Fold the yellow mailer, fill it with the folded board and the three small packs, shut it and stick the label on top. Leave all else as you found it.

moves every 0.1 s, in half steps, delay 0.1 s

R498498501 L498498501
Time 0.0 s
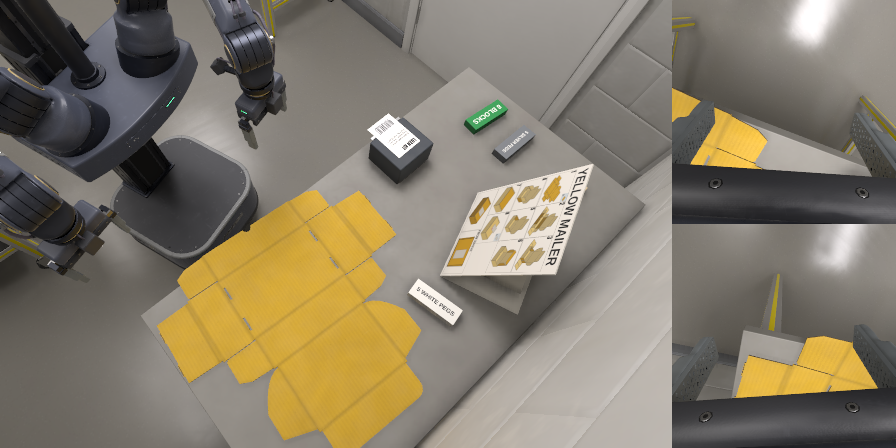C567 R383699318500600500550500587110e329598358 L460700395500600500550500587110e425608457

B503500497
B512501490
B525501480
B536502470
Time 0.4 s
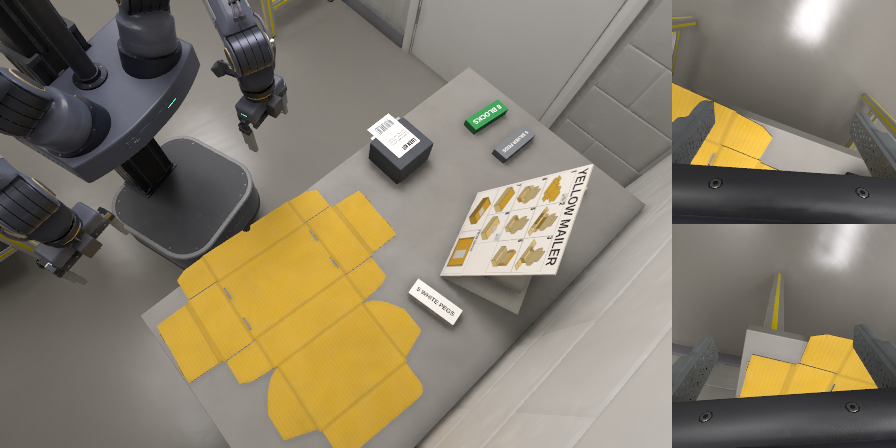C567 R383699316500600500552500585110e330599357 L461700391500600500552500586110e427608455

L503502500 B546502462
B554502455
B561501449
B565501446
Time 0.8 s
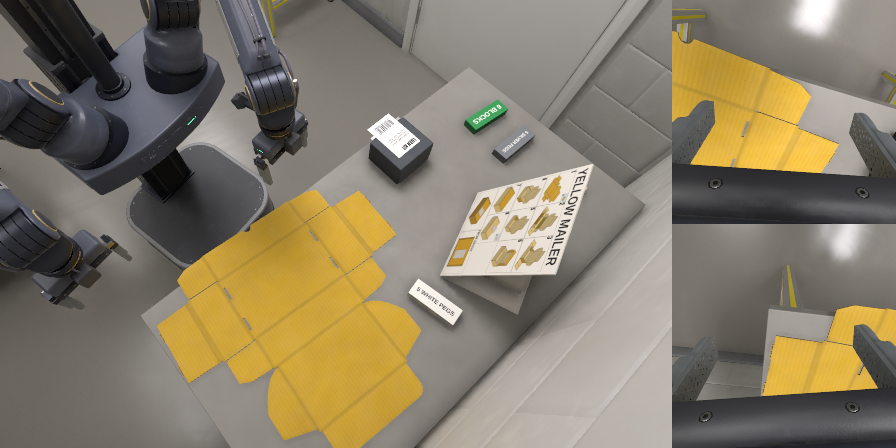C567 R386699301500600500562500579110e337599349 L473700367500600500562500579110e444608436

B566502446
B563502448
B561502449
B554501455
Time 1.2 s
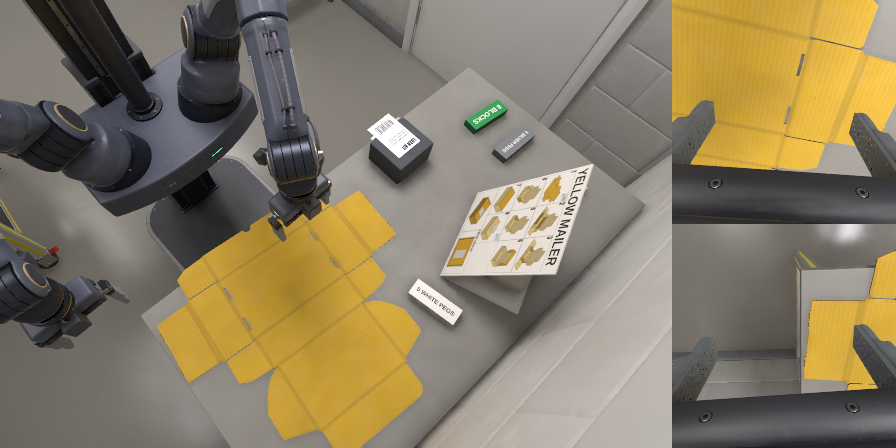C567 R386699282500600500573500568110e346599337 L483700333500600500573500568110e465608406

B545501463
B535502471
B523502480
B511501491
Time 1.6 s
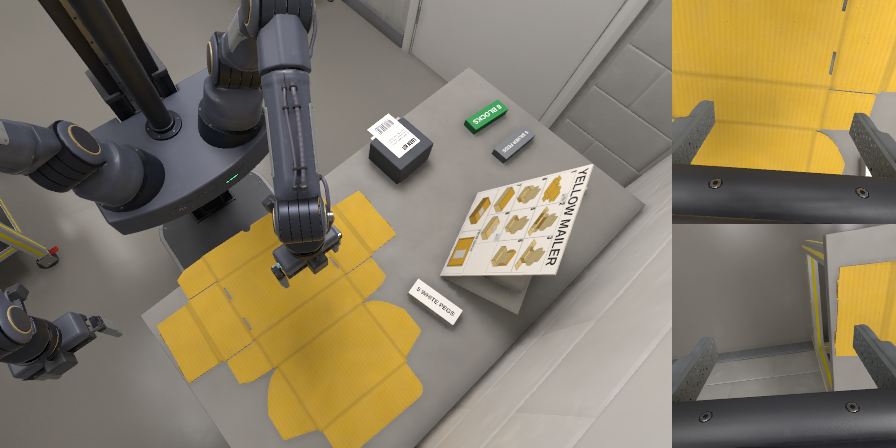C567 R385699269500600500580500559110e351598327 L486701309500600500580500560110e478608380

hold
hold
hold
R503500500
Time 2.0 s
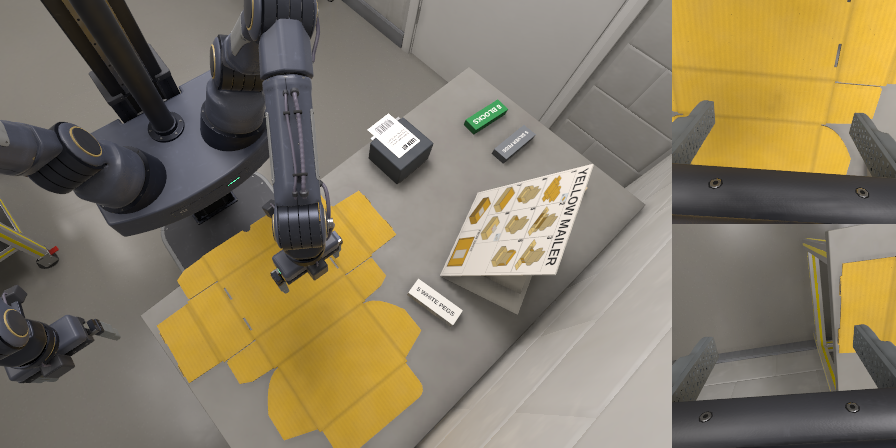C567 R384699269500600500581500559110e351598327 L486700309500600500581500559110e479608379

hold
hold
hold
R518504506500510500500 L490506513497488500460
R541512512500524500500 L479514528496472501460
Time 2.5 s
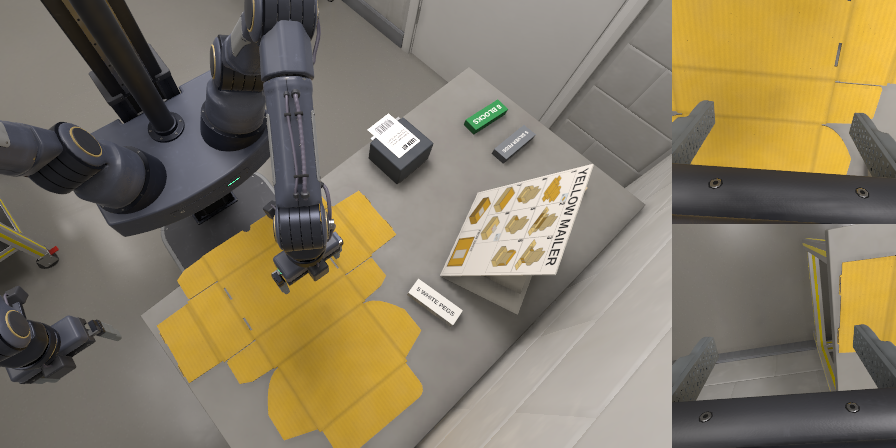C567 R385699268500600500581500559110e352599326 L486700308500600500581500559110e479608379

R573520522500542500500 L463524546493450501460
R600528529500558500500 L450532562488432502500
R616534533500568500500 L441538573488420502460
R619536533500572500500 L439540577488416502500
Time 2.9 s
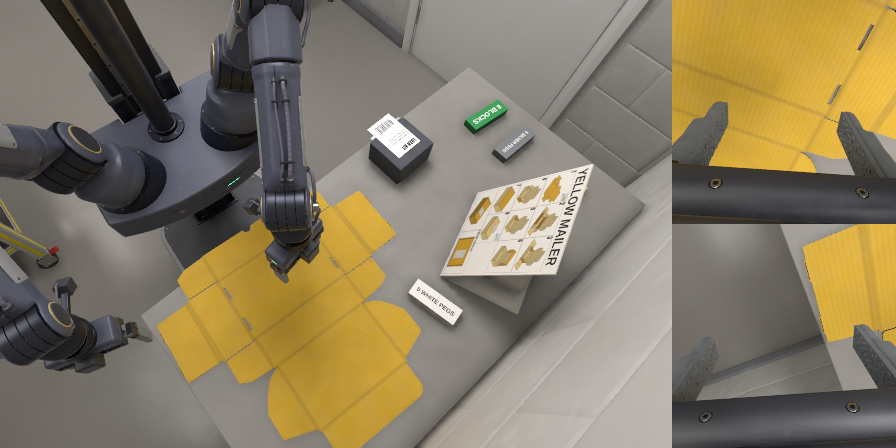C567 R399703272500600500594500533110e359600322 L479706317500600495555504583081e475603385

R625538534499574498500 L436544579487412503500
R623538535499574498500 L439544580487412503500
R625536534499576498500 L439544580487412503500
R625536534500576500500 L439544577488416502500
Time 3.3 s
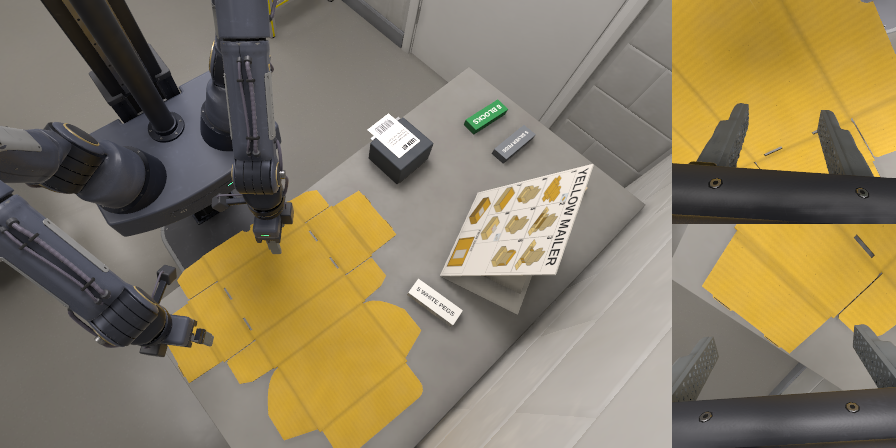C567 R425712279500600500598500481110e378603317 L466715333504599487496513599056e463597391

R620538535500572500500 L449554564490430501500
R615544532499570498500 L461562550493446501500
R590554524499556498500 L480556529496468501500
R568564519499540498500 L490544513498486501500
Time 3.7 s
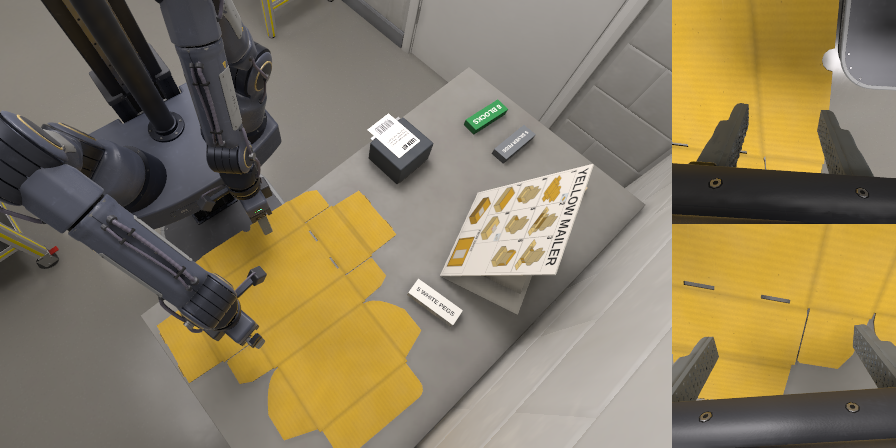C567 R451720286499600500574501433110e402611319 L455727347512598483447520582056e442597387

R536558509499522498500 L495524504
R514546504
R501524502
hold
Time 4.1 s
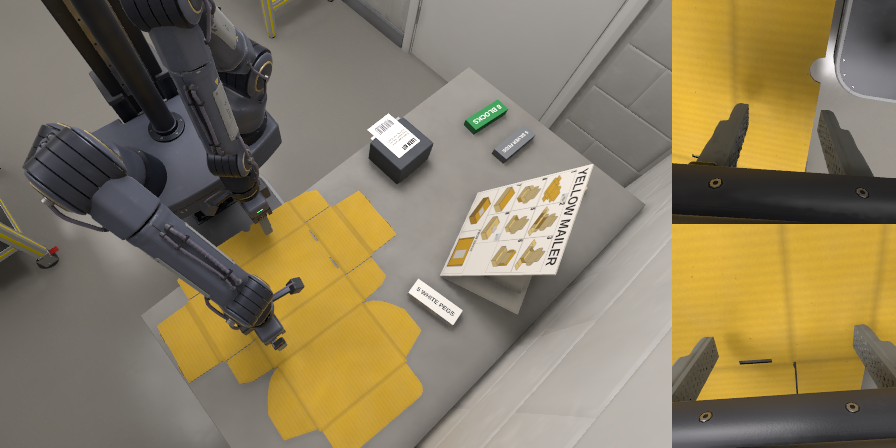C567 R461734288499600500560500420110e415620319 L454733349512598484442520579056e438601380

hold
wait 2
R497498503
hold
hold
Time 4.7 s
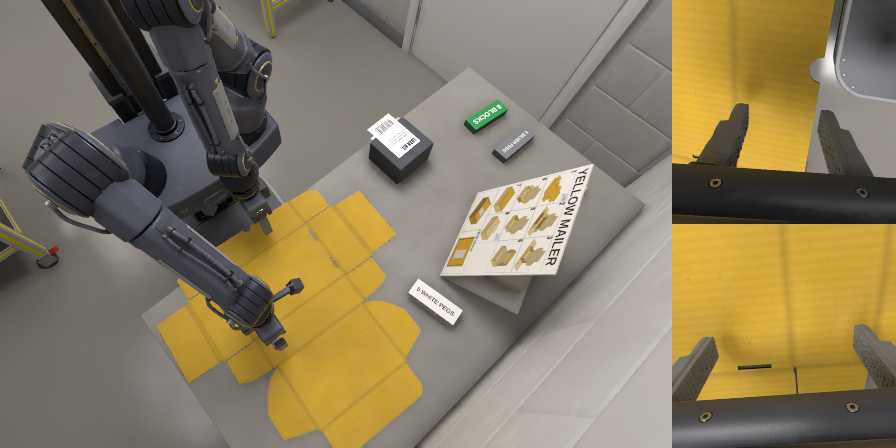C567 R461734288500600500560500420110e415619319 L454733349512598484442520579056e438601380

hold
R498504501 L498506501
R498514501 L498512501
R498524501 L498522501
R498530501 L498526501
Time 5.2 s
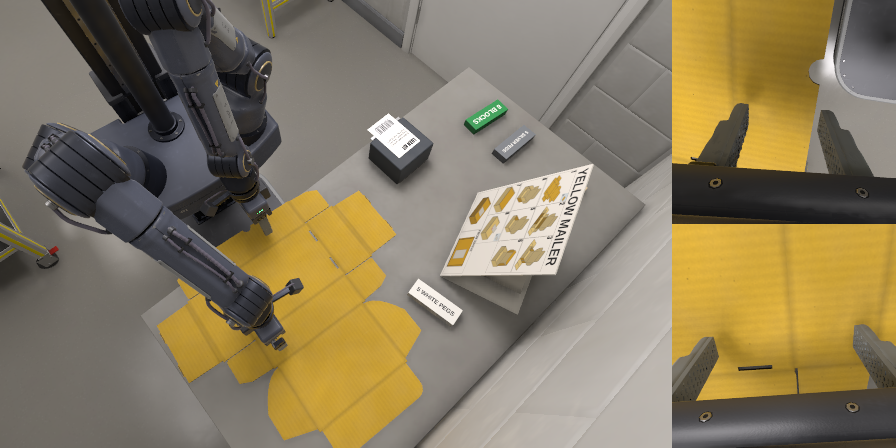C567 R461735288500600500560500420110e415620318 L454734348512598484442520579056e438602378

R498526501 L498522501
R498518501 L498516501
R498514504 L498510501
hold
